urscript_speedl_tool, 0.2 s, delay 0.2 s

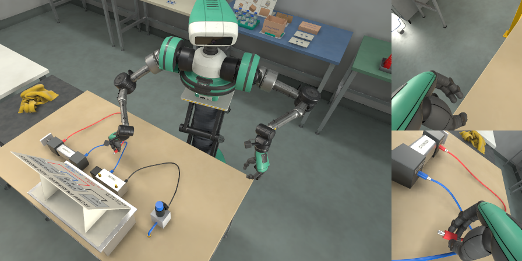R -382 1117 849, 1 100 -10, -74 7 67, 8, tips 14 35 124, 25 57 126, 7 58 124, -10 43 56, -22 42 51. L 282 979 634, -40 90 16, -46 -35 82, 25, tips 15 -27 125, 24 -67 126, 6 -67 126, -10 -40 66, -21 -40 59. Base. Camera 1184, 3 74 67, 100 -4 0

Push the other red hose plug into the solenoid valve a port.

speedl(in_tool([0.000, 0.000, 0.000, 0.00, 0.00, 0.00]), a=5) # right
rq_move(255) # right
set_thumb([0.000, 0.000, 0.000]) # right
set_index([0.000, 0.000, 0.000]) # right
set_middle([0.000, 0.000, 0.000]) # right
set_ring([0.000, 0.000, 0.000]) # right
set_little([0.000, 0.000, 0.000]) # right
speedl(in_tool([-0.001, -0.002, 0.000, 0.00, 0.00, 0.00]), a=5) # left
rq_move(190) # left
set_thumb([0.000, 0.000, 0.000]) # left
set_index([0.000, 0.000, 0.000]) # left
set_middle([0.000, 0.000, 0.000]) # left
set_ring([0.000, 0.000, 0.000]) # left
set_little([0.000, 0.000, 0.000]) # left
set_base([0.040, 0.178, 0.00])
